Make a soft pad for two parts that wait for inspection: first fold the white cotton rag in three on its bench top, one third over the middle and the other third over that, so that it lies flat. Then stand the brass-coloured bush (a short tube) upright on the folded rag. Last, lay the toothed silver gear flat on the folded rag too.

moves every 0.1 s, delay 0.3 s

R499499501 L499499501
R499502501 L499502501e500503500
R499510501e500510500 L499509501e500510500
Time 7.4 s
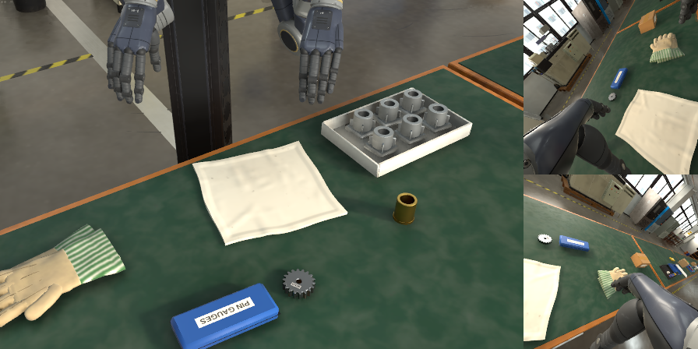C539 R445637490500600500480500402096t515488623i521606624m504606625r487607622l472604602e433638571 L523640496500600500520500598096t515512623i521394624m504394625r487393622l472396602e523647568

R500517501e500517500 L499517501e500517500
R500520501e500520500 L500520501e500521500
R499518501e501520499 L500518501e502520499
R499512502e501514499 L499511502e502513499
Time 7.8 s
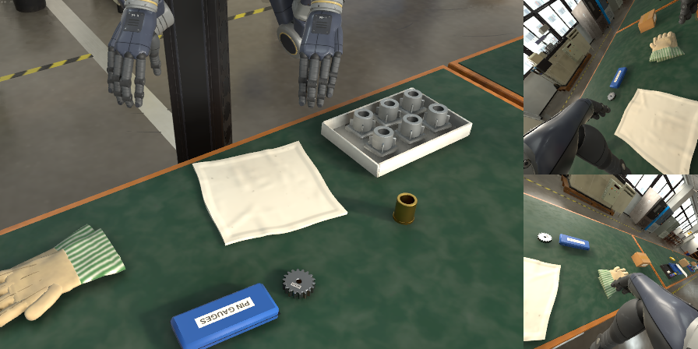C539 R444642490500600500480500402096t515488623i521606624m504606625r487607622l472604602e433642571 L523644495500600500520500598096t515512623i521394624m504394625r487393622l472396602e523652568

L499503502e501505500
Le500500501
hold
hold
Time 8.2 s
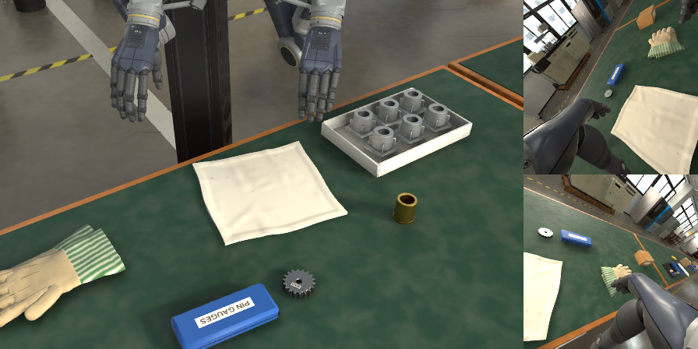C539 R445647490500600500480500402096t515488623i521606624m504606625r487607622l472604602e433648571 L523650496500600500520500598096t515512623i521394624m504394625r487393622l472396602e523657568

hold
R508503504500493500500t500506501i500494501m500493500r500493500l500495503 L501502498500503500500t500494501i500506501m500507500r500507500l500505503
R518506508500485500500t500512501i500488501m500488500r500488500l500491505 L502505495499507500500t500489501i500512501m500512500r500512500l500509505
R527509511499478500500t500512501i500487501m500488500r500488500l501491504 L504507493499509500500t500488501i500513501m500512500r500512500l500509504
R533511513499473500500t500512500i500488500m500488500r500488500l501490504 L505509491499511500500t500487500i500512500m500512500r500512500l501510504
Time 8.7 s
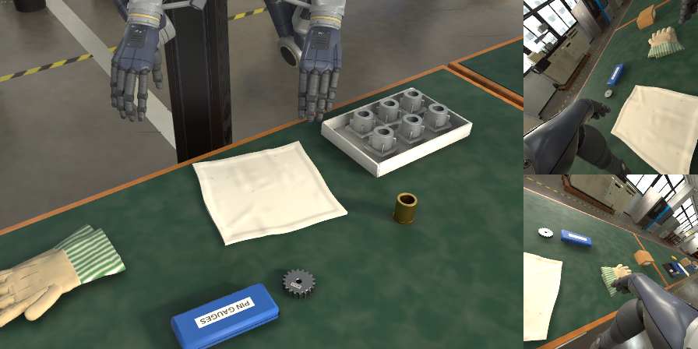C539 R445647491500600500481500402096t515488623i521605624m504606625r487606622l472604602e432649572 L523650495500600500521500598096t515512623i521395624m504394625r487393622l472396602e524657568

R536513514499471500500t500512500i500489500m500488500r500488500l500492503 L507511488499515500500t500488500i500511500m500512500r500512500l501508503
R537513515499470500500t500512500i500489500m500488500r500488500l500487502 L508513487499517500500t500488500i500511500m500512500r500512500l500513502
R537513515500469500500t500512500i500489500m500488500r500488500l500486501 L508514486499517500500t500488500i500511500m500512500r500512500l500514501
R537513515500469500500t500511500i500488500m500488500r500488500l500489500e499501502 L508514485499518500500t500489500i500512500m500512500r500512500l500511500
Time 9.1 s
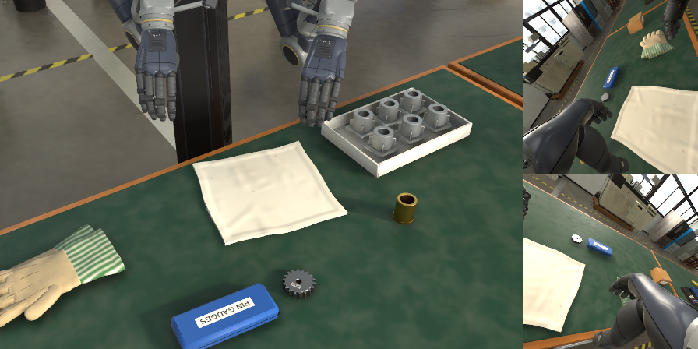C539 R458652495499600499517499401071t515503624i521589626m504590625r488591622l473592608e429652575 L525654491500600499536501593071t515496624i521411626m504410625r488409622l472408608e526656567

R537514515499469500500t500510500i500493500m500490500r500493500l500492499e501500501 L508514485499518501500t500490500i500507500m500510500r500510500l500508499
R537513515499469499500t500503500i500494500m500495500r500495500l500497500e502498498 L508514486499518501500t500497500i500506500m500505500r500505500l500503500
R537512515499469499500t500502500m500497500r500497500l500497500 L508514485498518500500t500498500m500503500r500503500l500503500
R537512514499470499500m500499500l500499500 L508514485498518500500m500501500
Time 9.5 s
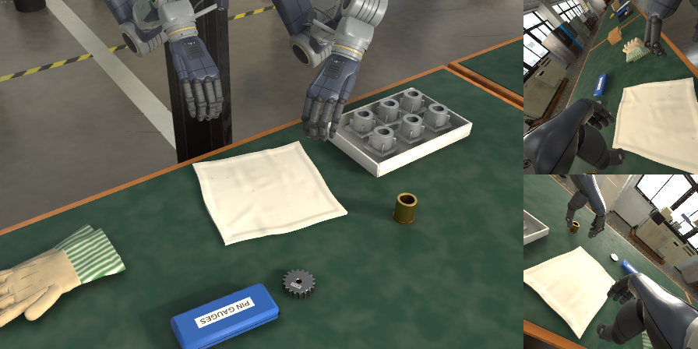C539 R475658501499600498560499420042t515518624i521574626m504575625r488575622l472577609e428652576 L529660484499600499561502580042t515482624i521426626m504425625r488425622l472423610e533652564

R537513514500470499500t500508499i500495499m500497499 L508516486499517501500t500492499i500505499m500503499
R538513514500469499500t500502500i500498500m500499500 L508518486499517501500t500498500i500502500m500501500
R538513514499469499500t500501500i500501500 L508519487499516501500t500499500i500499500
R537513515499469499500 L507520488499514500500
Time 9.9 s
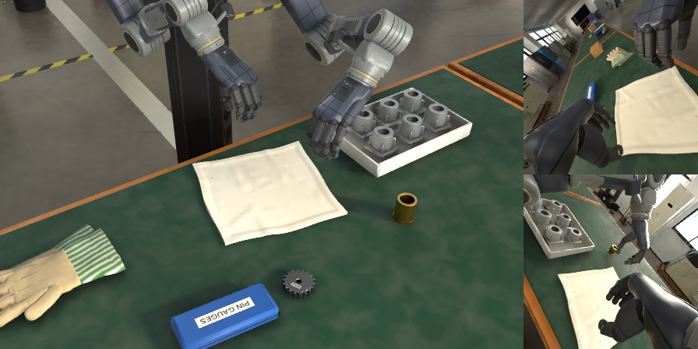C539 R492664507500600497590499457035t515521624i521570626m504571625r488571622l472573609e430650572 L533667477497600498580504560035t515479624i521430626m504429625r488429622l472427609e539647557

R536516514499470499500 L504521491499511500500
R534520513500472499500e519478484 L503520495500508500500
R526525510500478499500 L502518497500505500500e503496494
R518528508500485499500 L500515499
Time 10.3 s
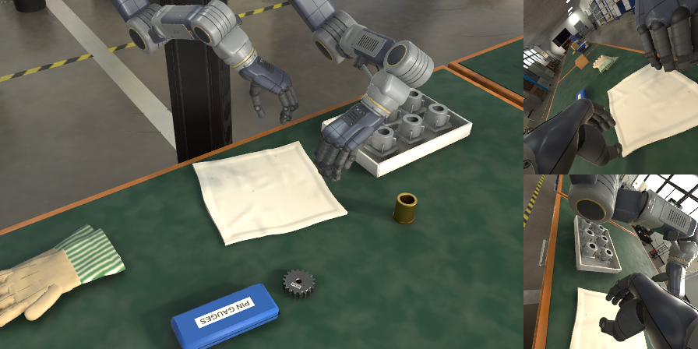C539 R507670513502600497600498497031t515524624i521570625m504570625r488571622l472573609e435645567 L536675472495600498591505542031t515476624i521430625m504430625r488429622l472427609e542643551

R509525505499492499500 L499511501
R502518502 L499508501
R499510501 L499504501
R499505500 L499501502
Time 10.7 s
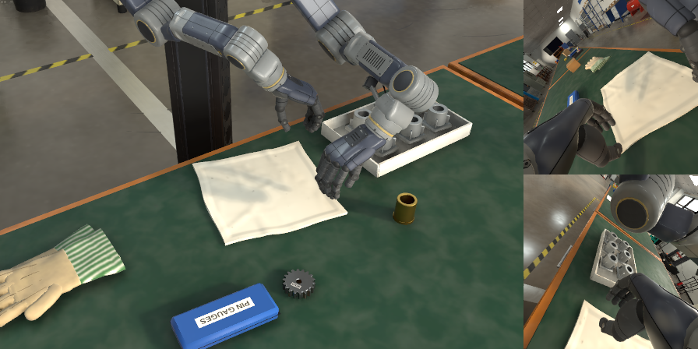C539 R520682517503600498595498533032t515523624i521571625m504570625r488571622l472573609e441637561 L537685469495600499594505534032t515477624i521429625m504430625r488429622l472427609e543642548

hold
R499499501 L500499501
hold
hold
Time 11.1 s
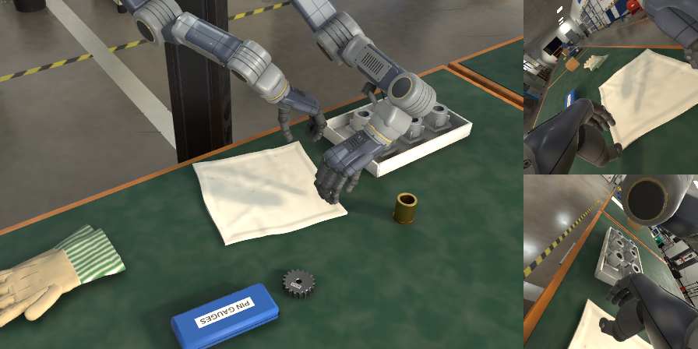C539 R521687517504600497594498533032t515523624i521571625m504570625r488571622l472573609e441637560 L537687470495600498594505534032t515477624i521429625m504430625r488429622l472427609e542642548

L499499501
hold
R499499502 L499499502
R498499502 L498498502
R498499502
hold
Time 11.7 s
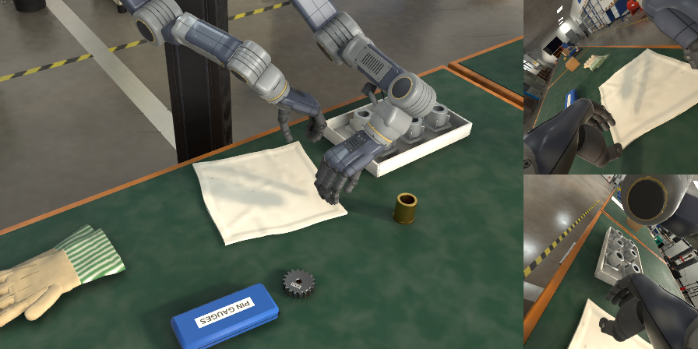C539 R521687517504600497594498533032t515523624i521571625m504570625r488571622l472573609e440638561 L537687470495600498594505534032t515477624i521429625m504430625r488429622l472427609e542642548

hold
R497511500 L497511501
R495521499 L495521500
R496522500 L495522500500501500500
R498516500 L497517501
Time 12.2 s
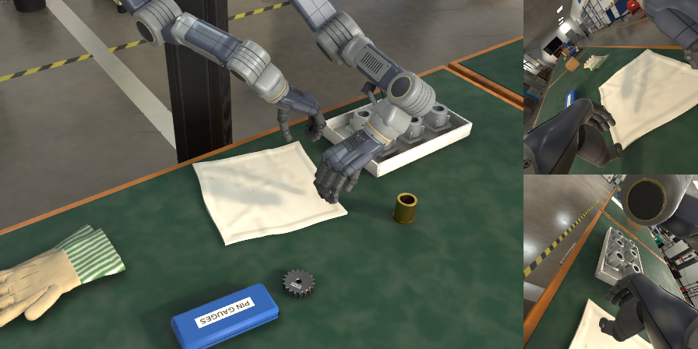C539 R520687518504600497594498533032t515523624i521571625m504570625r488571622l472573609e440638561 L537686470495600498594505534032t515477624i521429625m504430625r488429622l472427609e542642548

R499508501 L499509501
R499502501
Lm500499500
hold
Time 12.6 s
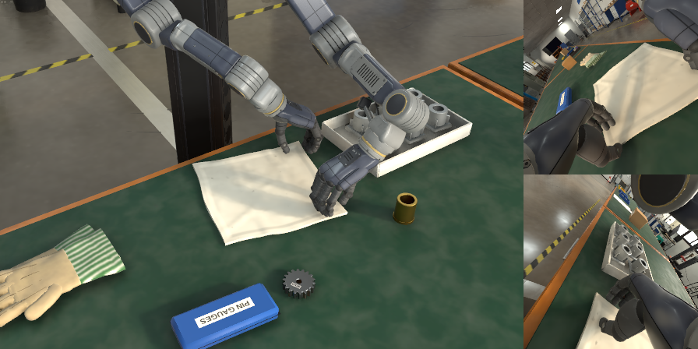C539 R519695517504600497594497533032t516524624i521571625m504570625r488571622l472573609e439638560 L536696469495600499594506533032t515476624i521429625m504430625r488429622l472427609e540644547

Rt500503500i500495500m500496500r500495500l500496500 Lt500497500i500505500m500504500r500504500l500504500
R498502501t500504500m500495500l500495500 L499502501t500496500r500505500
R497503500i500494500m500495500r500495500l500495500 L497502501i500506500m500505500r500505500l500505500
R496503500t500504500i500494500m500495500r500495500l500495500 L496502500t500495500i500506500m500505500r500505500l500505500
R496503501t499504500i500494500m500495500r500495500l500495500 L496502500i500506500m500505500r500505500l500505500
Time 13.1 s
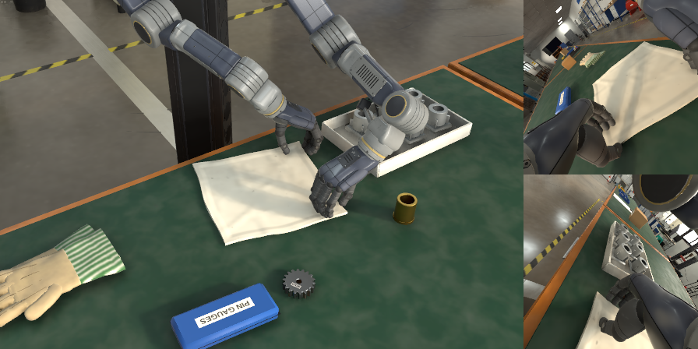C539 R519695517504600497594498533029t515524624i521568626m504568625r488569622l472571609e439638560 L536696469495600498594505533030t515476624i521431626m504432625r488431622l472429609e540644547

R497503501t499503500i500494500m500495500r500495500l500495500 L496502500t500495500i500506500m500505500r500505500l500506500
R497503501t499504500i500494500m500495500r500494500l500495500 L497502500t500495500i500507500m500505500r500505500l500506500
R496503500i500494500m500495500r500495500l500495500 L497502500t500495500i500507500m500505500r500505500l500506500
R496503500t499504501i500494500m500494500r500494500l500495500 L497502500t500495500i500507499m500505500r500505500l500506500
